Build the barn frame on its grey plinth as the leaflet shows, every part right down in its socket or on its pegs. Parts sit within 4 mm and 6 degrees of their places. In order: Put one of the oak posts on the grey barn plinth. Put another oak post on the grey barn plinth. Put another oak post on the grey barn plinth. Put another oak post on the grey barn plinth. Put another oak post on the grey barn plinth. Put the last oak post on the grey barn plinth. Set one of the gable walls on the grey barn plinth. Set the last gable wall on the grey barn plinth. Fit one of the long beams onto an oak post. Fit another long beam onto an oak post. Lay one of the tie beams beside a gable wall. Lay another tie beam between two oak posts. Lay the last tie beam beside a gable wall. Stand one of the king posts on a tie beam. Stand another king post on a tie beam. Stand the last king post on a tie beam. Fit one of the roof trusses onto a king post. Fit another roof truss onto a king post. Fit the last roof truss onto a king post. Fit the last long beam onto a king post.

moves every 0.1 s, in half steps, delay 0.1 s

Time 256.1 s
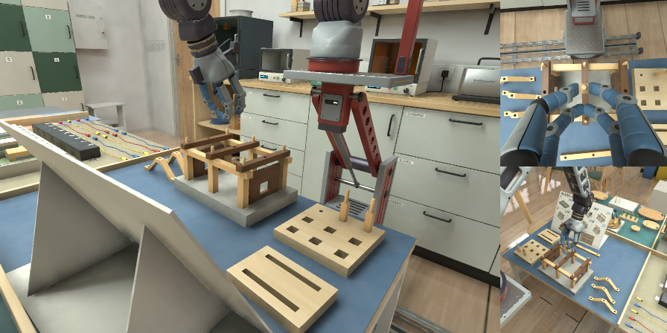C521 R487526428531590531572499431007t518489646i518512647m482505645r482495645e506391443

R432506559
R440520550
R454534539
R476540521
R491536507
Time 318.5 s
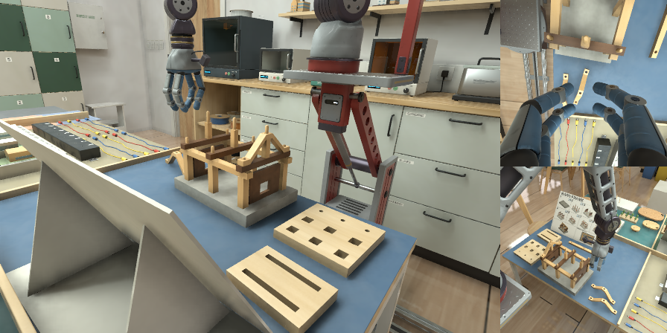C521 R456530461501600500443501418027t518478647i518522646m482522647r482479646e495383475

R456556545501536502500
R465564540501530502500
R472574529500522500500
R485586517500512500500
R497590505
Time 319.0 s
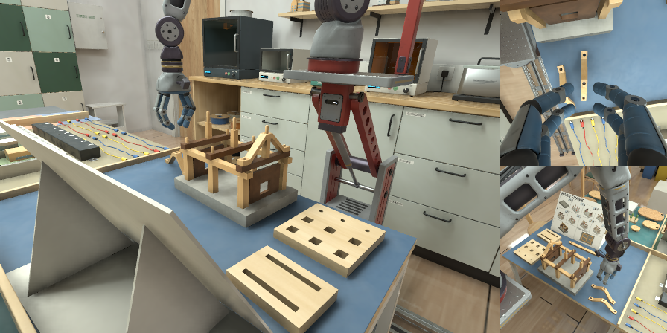C521 R445546471501600500422500437027t518478647i518522646m482522647r482479646e482397480

R502576499
R500552497
R499526498
hold
hold
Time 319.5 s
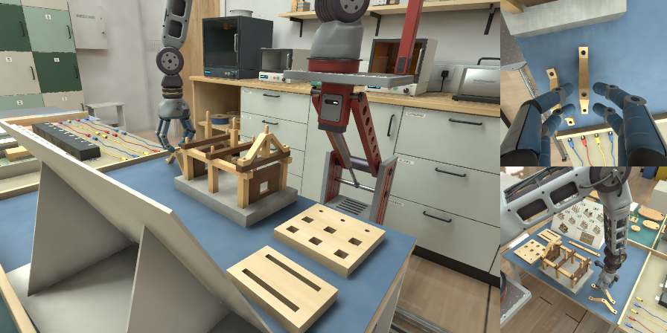C521 R445563471501600500421501439027t518478647i518522646m482522647r482479646e474411478

hold
R500502500
R500506500
R500508500
R498510501
R498512501500502500500
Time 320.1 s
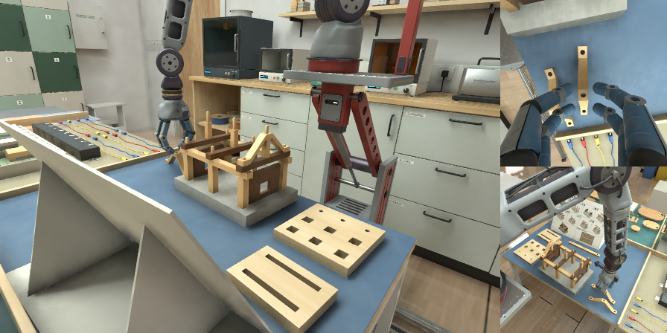C521 R445564471500600500421500439027t518478647i518522646m482522647r482479646e474411478

R500512500
R499510498
R499510498
R500512500
R500512500
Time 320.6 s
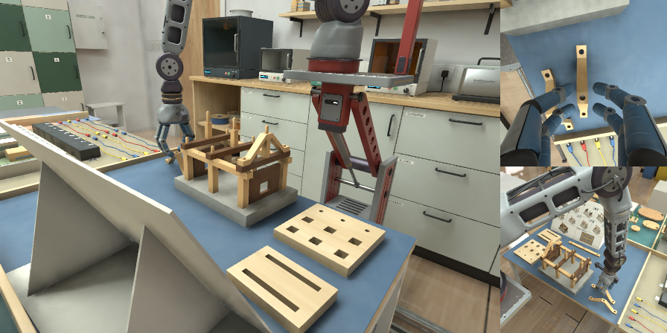C521 R444567471500600500420500439027t518478647i518522646m482522647r482479646e473414478

R498512501
R498512501
R498510501
R500506500
hold
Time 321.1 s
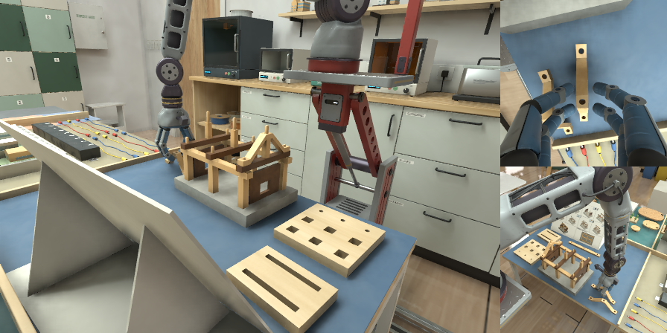C521 R444570471500600500420500439027t518478647i518522646m482522647r482479646e472417478

hold
hold
Rt500504500i500497500m500496500r500502500
Rt500505500i500495500m500495500r500504500
Rt500505500m500495500
Rt500505500i500495500m500495500r500504500
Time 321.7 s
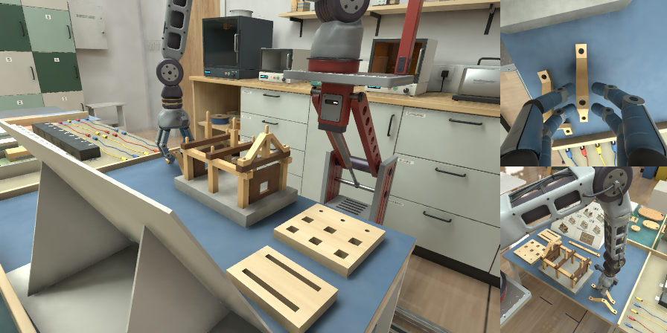C521 R444570471500600500420500439021t518482647i518519646m482519647r482481646e472417478

Rt500505500i500495500m500495500r500504500
Rt500505500m500495500
Rt500500499i500501500m500499500r500504501
Rt500510495i500486494m500486494r500513495
Rt500520490i500472486m500472486r500526487
Rt500527485i500462477m500462476r500535478
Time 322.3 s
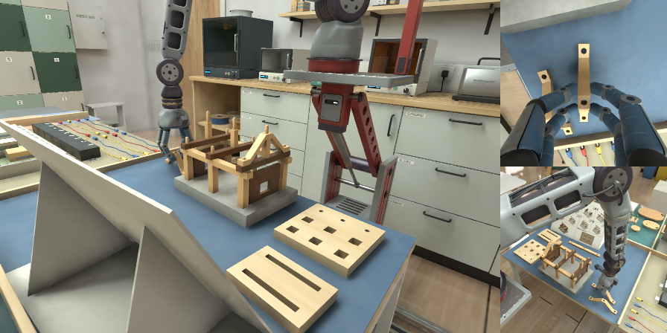C521 R444570471500600500420500439013t518486646i518516646m482515647r482485647e472417478

Rt500526486i500463478m500463477
hold
Rm500464478r500533480
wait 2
R500498500
R500494500
R500490500
R500486500
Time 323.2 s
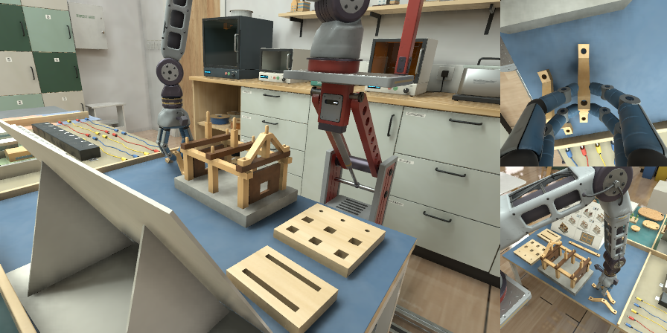C521 R444569471500600500420500439011t518487646i518515646m482514646r482486646e472417478

R500484500
R500478500
R500464500
R500446500
R501432502500496500500
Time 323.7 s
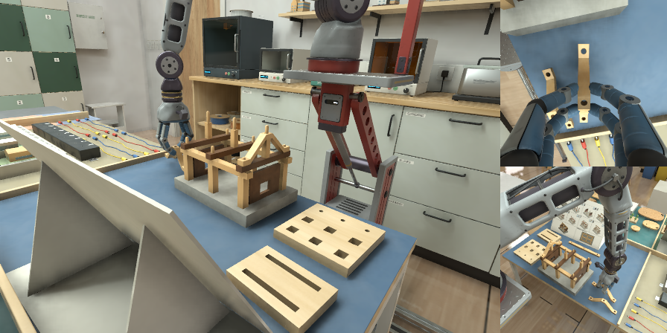C521 R444564471500600500420500439011t518487646i518515646m482514646r482486646e474412478

R503428500500490500500
R504440499500478500500
R503456498500468500500
R503468498502464499500
R503470498500464500500
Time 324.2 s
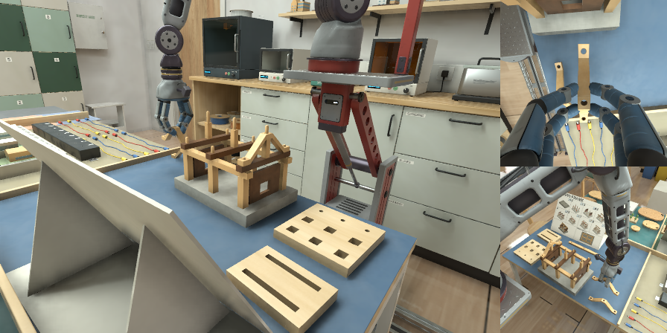C521 R445548471500600500430500429011t518487646i518515646m482514646r482486646e481399480

R503470498500462500500
R504470499500462500500
R503470498502464499500
R503470498500464500500
R503470498500462500500
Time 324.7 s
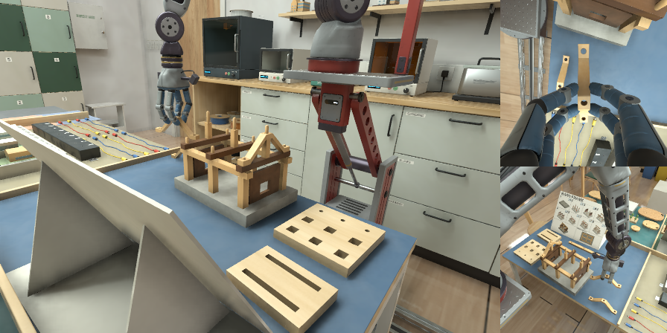C521 R446541471500600500457500410011t518487646i518515646m482514646r482486646e485392480

R504470499499462498500
R505472496499464498500
R508474494500464500500
R516480488500462500500
R518482484500462500500
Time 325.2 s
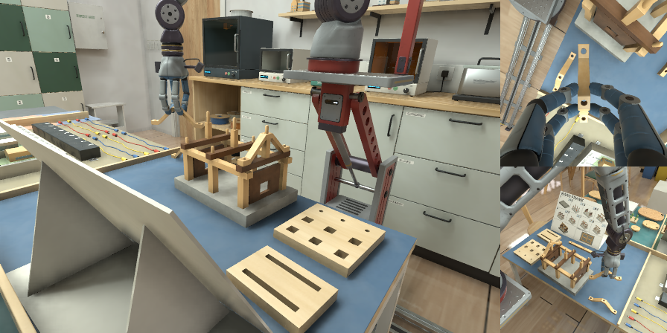C521 R447533470500600500489500401011t518487646i518515646m482514646r482486646e489387481

R519484482500464500500
R521482481500464497500
R522482483500464497500
R520484484500462500500
R520484484498462501500
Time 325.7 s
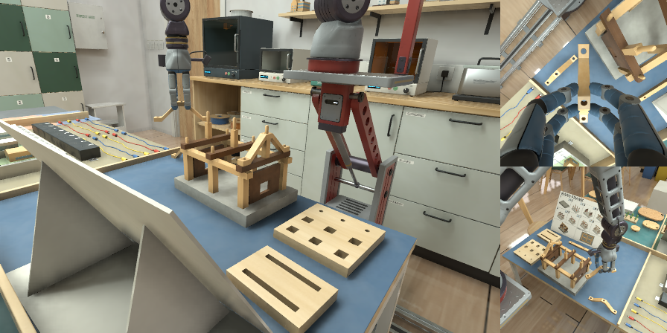C521 R452529465501600500522500402011t518487646i518515646m482514646r482486646e494382478

R522484483499464498500
R522484483499464498500
R522484483499462498500
R522482483500462500500
R522482483500464500500
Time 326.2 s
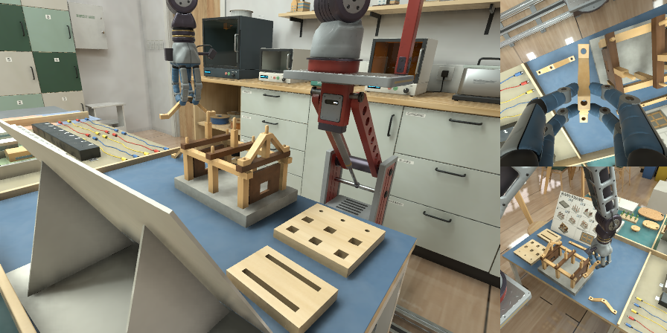C521 R458524461501600499553499415011t518487646i518515646m482514646r482486646e499378476

R525484477500468500500t500524487r500534479
R535488470499472498500
R550494453499482498500
R563496438
R571498429
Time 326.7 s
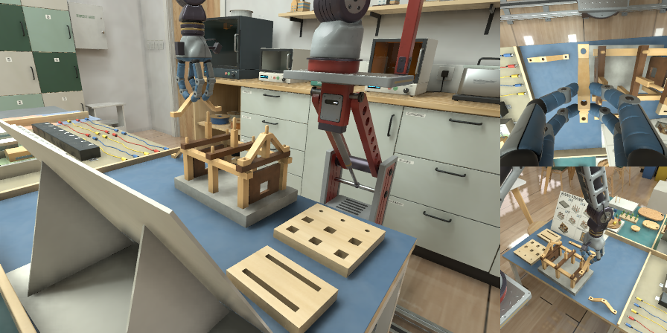C521 R466521454502600499574498432011t518487646i518514646m482514646r482486645e505374472

R571500429
R571500429
R568500431
R562506436
R550516448
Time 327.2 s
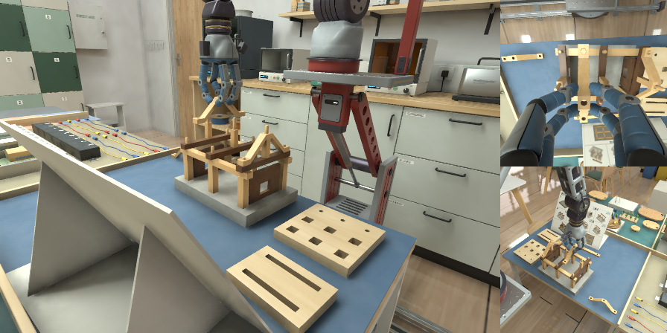C521 R485521436501600500574499433011t518487646i518514646m482514646r482486645e515372460

R531528468
R514532489
R504522499
hold
R500500500
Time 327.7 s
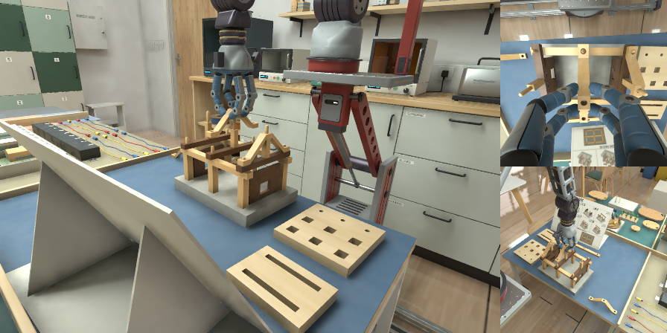C521 R492527428502600499574498433011t518487646i518514646m482514646r482486645e516376452

hold
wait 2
R500502500
R500504500
R500506500
R500506500
